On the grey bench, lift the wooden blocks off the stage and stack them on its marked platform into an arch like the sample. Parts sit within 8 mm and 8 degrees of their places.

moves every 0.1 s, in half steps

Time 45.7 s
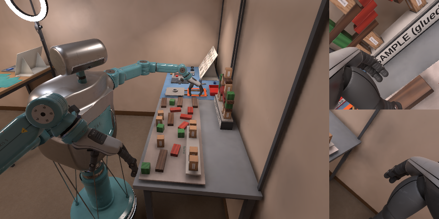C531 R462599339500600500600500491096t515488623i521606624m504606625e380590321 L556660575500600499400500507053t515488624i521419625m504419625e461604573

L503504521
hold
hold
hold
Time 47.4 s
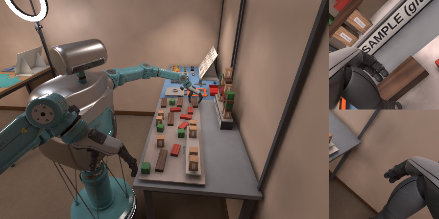C531 R462599339500600500600500491096t515488623i521606624m504606625e380590321 L556677577500600500400500507053t515487624i521419625m504419625e464610570

Lt500488500i500511500m500511500
Lt500488500i500512500m500512500
Lt500496500i500502500m500501500
Lt501492499i500503499m500501499
Lt501486497i500507498m500502498
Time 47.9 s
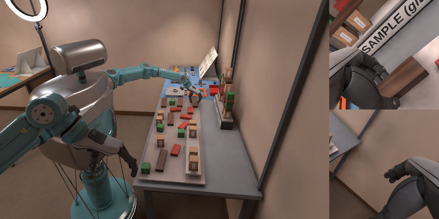C531 R462599339500600500600500491096t515488623i521606624m504606625e380590321 L556677577500600500400500507037t515479624i521427625m504427625e464610570

L500492500t501486497i500509498m500504498
L500474500t501485497i499511498m500507499
L498448486
L494424459
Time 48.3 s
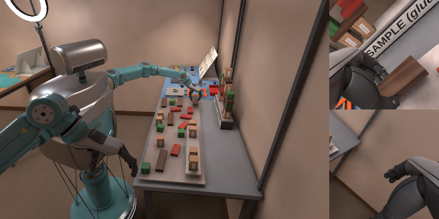C531 R462599339500600500600500491096t515488623i521606624m504606625e380590321 L556672576500600500400500507035t515478624i521428625m504428625e463607572

L489418426i500510498
L483428396
L478446377500502500500
L477460369
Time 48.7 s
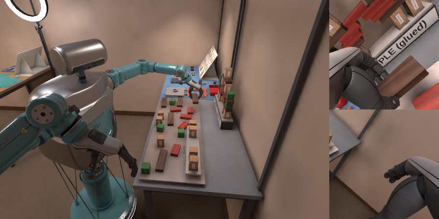C531 R462599339500600500600500491096t515488623i521606624m504606625e380590321 L552656553500600501400500508035t515478624i521428625m504428626e459603575

L476470365498502500500
L476474363e525490484
L476480365498502502500e536490475
L476484363e546492464
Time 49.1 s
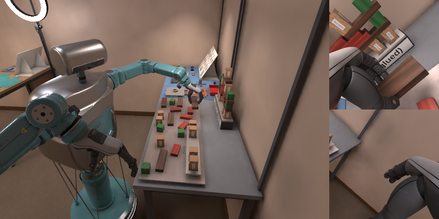C531 R462599339500600500600500491096t515488623i521606624m504606625e380590321 L547651524500600500400500509035t515478624i521428625m504428626e463601572

L476488363500504502500
L476490363
L476494363
L477494361498502500500e562496426
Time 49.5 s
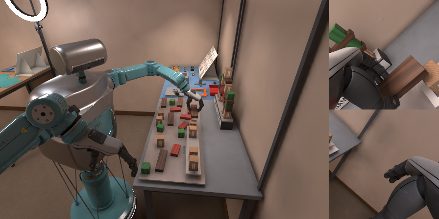C531 R462599339500600500600500491096t515488623i521606624m504606625e380590321 L542649495500600500401500510035t515478624i521428625m504428626e475601561

L477496371e556494424
L481498388500502500500e548496426
L485500415e536498439
L490500444
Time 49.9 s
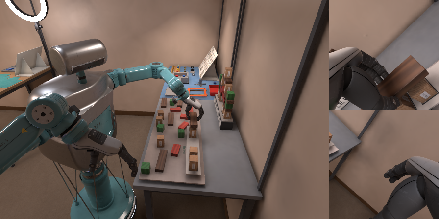C531 R462599339500600500600500491096t515488623i521606624m504606625e380590321 L539649474500600500401500511035t515478624i521428625m504428626e485600546

L495500469
hold
hold
hold
hold
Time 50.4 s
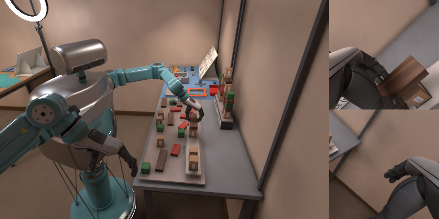C531 R462599339500600500600500491096t515488623i521606624m504606625e380590321 L538649471500600500401500512035t515478624i521428625m504428626e487600543

L500504500500502500500t500485497
L500510498502504498500
L500520500
L498524500502502500500
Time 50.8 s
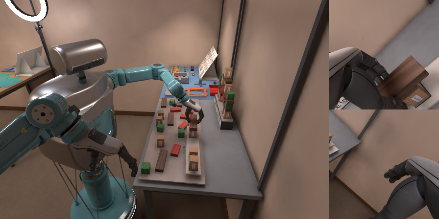C531 R462599339500600500600500491096t515488623i521606624m504606625e380590321 L538652471501600501401501513035t515478624i521428625m504428626e487601543

L500520500
L500512498
L500506500
hold
hold
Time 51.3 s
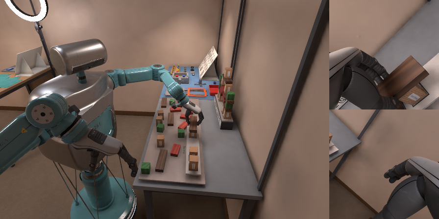C531 R462599339500600500600500491096t515488623i521606624m504606625e380590321 L538654471501600502401500514036t515479625i521428626m504427626e487603542

hold
Lt500488498i500507499m501504499
L500500500t500496500i500502500m500501500
L500498500t500501500i500499500m500499500
Lt500501500i500499500
L500496500t500502500i500498500m500498500
L500492500t500502500i500498500m500498500
L498478498t500506500i500495500m500494500
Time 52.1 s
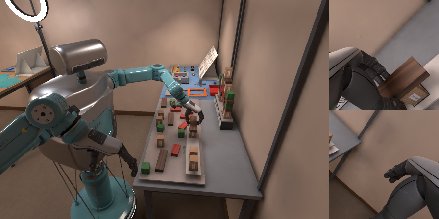C531 R462599339500600500600500491096t515488623i521606624m504606625e380590321 L538653471500600502401500514040t515481625i521426626m504425626e487602542

L491462491t500507500i500493500m500493500
L472450471
L449452448500502500500e513472470
L426474424e518478450
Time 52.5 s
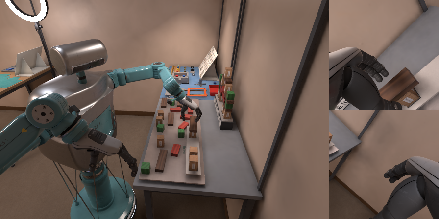C531 R462599339500600500600500491096t515488623i521606624m504606625e380590321 L531643463501600501401501514054t514487625i521419626m504419626e488598539

L409500409500502500500e523492431
L403522402498502502500e523508416
L405538405m500500499e520516408
L407546405500502502500
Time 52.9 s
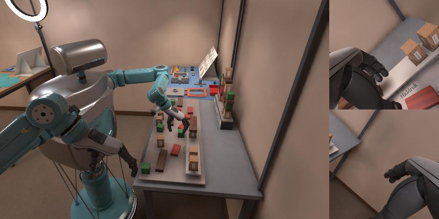C531 R462599339500600500600500491096t515488623i521606624m504606625e380590321 L513647445501600500401500515054t515488625i521419626m504419626e493599523

L409550409
L419546419498502500500
L433542433498502500500
L453532452e493516442
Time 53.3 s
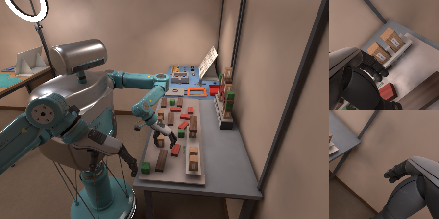C531 R462599339500600500600500491096t515488623i521606624m504606625e380590321 L495658427500600500401500517054t515488625i521419626m504419625e493605502

L472520471
L488510488
hold
L500500500
hold
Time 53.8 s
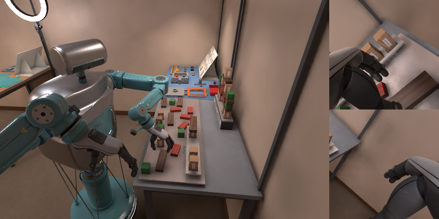C531 R462599339500600500600500491096t515488623i521606624m504606625e380590321 L492660424501600500401501517054t515488625i521419626m504419625e492606497

L500500500
L500510500
L498522498
L498542498
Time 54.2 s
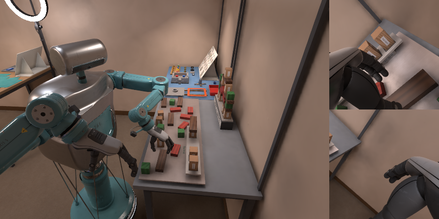C531 R462599339500600500600500491096t515488623i521606624m504606625e380590321 L492663424500600500401500517054t515488625i521419626m504419625e492608497

L500556500
L500560502
L500554500
L500540500e496516497
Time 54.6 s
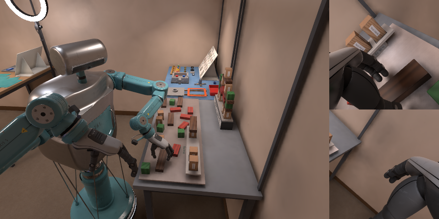C531 R462599339500600500600500491096t515488623i521606624m504606625e380590321 L492675424500600500401500517054t515488625i521419626m504419625e491615497

L500526500500500502500
hold
L500504500500500500500
L500500500
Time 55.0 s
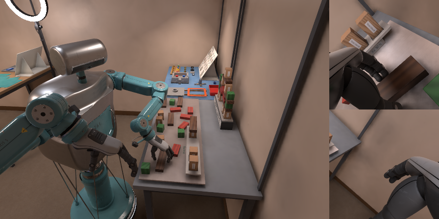C531 R462599339500600500600500491096t515488623i521606624m504606625e380590321 L492677424500600500401500517054t515488625i521419626m504419625e491616497

hold
Lt501497500i500503500m500502500
Lt501492500i500508500m500508500
Lt500488500i500512500m500512500
Lt500492500i500507500m500508500
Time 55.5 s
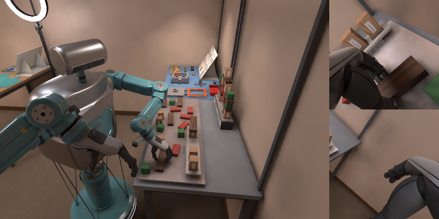C531 R462599339500600500600500491096t515488623i521606624m504606625e380590321 L492677424500600500401500517038t515480625i521427626m504427625e491616497

Lt500496499m501500500
Lt501490497i499506498m500501499
Lt501484496i499510497m500503498
Lm500504499
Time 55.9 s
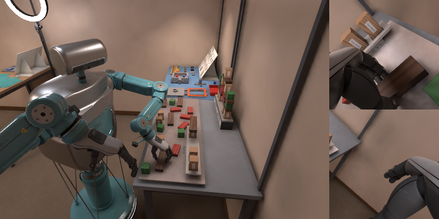C531 R462599339500600500600500491096t515488623i521606624m504606625e380590321 L492677424500600500401500517035t515478624i521428625m504427625e491616497

L500498500i500511498m500505499
L502484500
L506464499
L521436497
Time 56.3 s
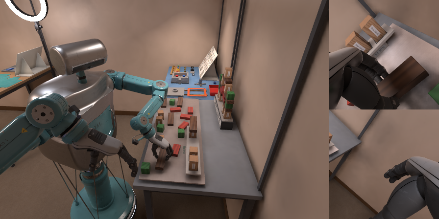C531 R462599339500600500600500491096t515488623i521606624m504606625e380590321 L493672424500600500401500517035t515478624i521428625m504428625e491614497

L537414494500498500500
L565412488e508444503
L588420481500496500500e504448499
L607436478500496500500e501462494
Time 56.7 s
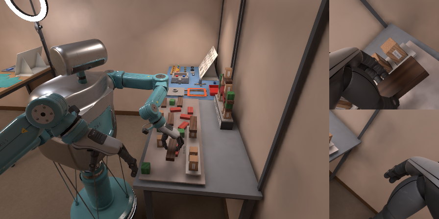C531 R462599339500600500600500491096t515488623i521606624m504606625e380590321 L508655421500600500401500515035t515478624i521428625m504428625e492604498

L611454476500496500500e496474483
L602470479e495486477
L586482483498498498500e496492475
L560492489
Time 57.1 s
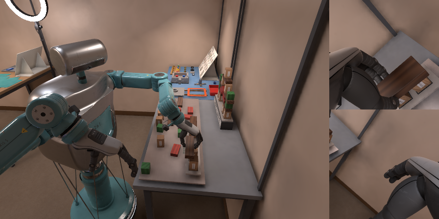C531 R462599339500600500600500491096t515488623i521606624m504606625e380590321 L528649417499600500401499513035t515478624i521428625m504428625e492600494

L538496492
L517498494
L504502499
hold
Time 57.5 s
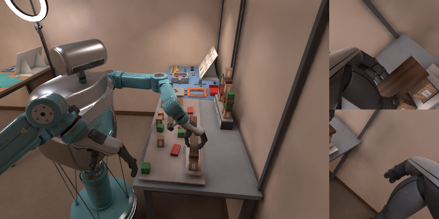C531 R462599339500600500600500491096t515488623i521606624m504606625e380590321 L531649416500600500401500513035t515478624i521428625m504428625e491600492

hold
L500502500500498500500
L500506498
L500514498500498498500
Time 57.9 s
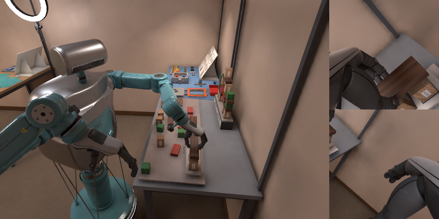C531 R462599339500600500600500491096t515488623i521606624m504606625e380590321 L531649416500600500401500512035t515478624i521428625m504428625e491600492

L498520500
L498522500
L500520500
L500514500
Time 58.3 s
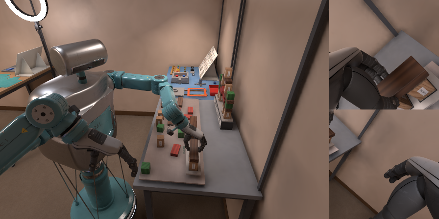C531 R462599339500600500600500491096t515488623i521606624m504606625e380590321 L531654416501600500401501511035t515478624i521428625m504428625e491603491

L500508500
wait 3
Lt501493499i500505499m500502500
L500500500t501500500i500500501m500501500
Lt500501500i500499500m500499500
L500498500t500501500i500499500m500498500
L500496500t500502500i500498500m500497500
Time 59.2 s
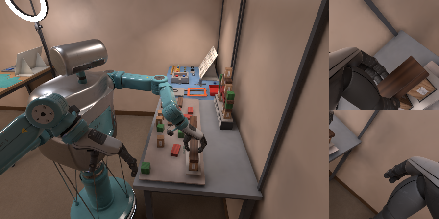C531 R462599339500600500600500491096t515488623i521606624m504606625e380590321 L531654416501600500401501511039t515480624i521427626m504426625e491603491

L500492500500498500500t500503500i500497500m500497500
L499482506t500507500i500492500m500494500
L498468516500496500500
L495458546500488500500m500496500
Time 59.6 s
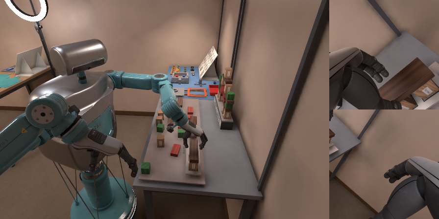C531 R462599339500600500600500491096t515488623i521606624m504606625e380590321 L531649419501600500400501509052t515486624i521419626m504420625e491601493

L492456578500480500500i500499500e511470560
L490466604502474500500e510474580
L487478615502470502500e507484588
L486492619502468502500e502496591
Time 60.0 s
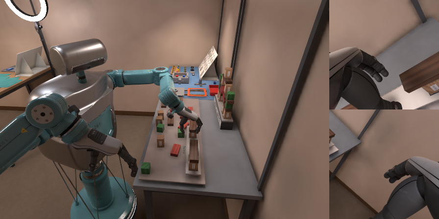C531 R462599339500600500600500491096t515488623i521606624m504606625e380590321 L528643440501600500401501489053t515487624i521419626m504419625e493597508

L486498619500468500500e496498590
L486502621502468500500
L486504621502468502500
L486508621502468502500
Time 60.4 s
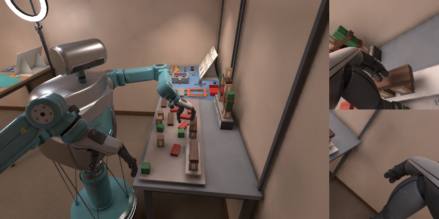C531 R462599339500600500600500491096t515488623i521606624m504606625e380590321 L525643465501600500406501467053t515487624i521419626m504419625e492597527

L486510621502468502500
L486512621502468502500e468504588
L486514619500470502500e460502589
L486514619500470500500e455504584
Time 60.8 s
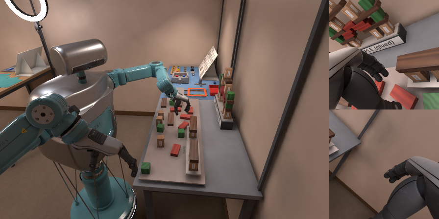C531 R462599339500600500600500491096t515488623i521606624m504606625e380590321 L522646491501600500415500447053t515487624i521419626m504419625e485599546

L486514619502468500500
L486516619502468502500
L486516617502470502500
L486518619500470500500
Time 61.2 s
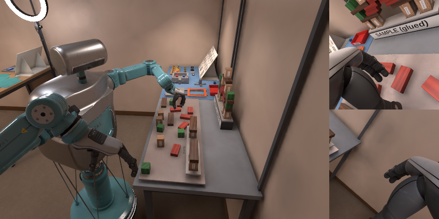C531 R462599339500600500600500491096t515488623i521606624m504606625e380590321 L520649513500600500427500431053t515487624i521419626m504419625e473601563

L486518619500468500500
L486518617502468500500
L487518615502470500500
L486520617500470500500
